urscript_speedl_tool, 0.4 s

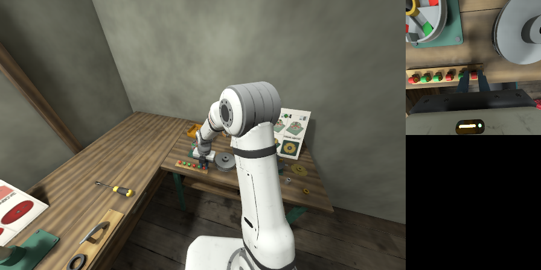R 7 629 484, 0 100 0, 96 0 -28, 20. Base. Camera 662, 0 63 77, 100 0 0

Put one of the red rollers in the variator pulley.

speedl(in_tool([0.000, 0.000, 0.002, 0.00, 0.00, 0.00]), a=5)
rq_move(255)
set_base([0.000, 0.000, 0.000])
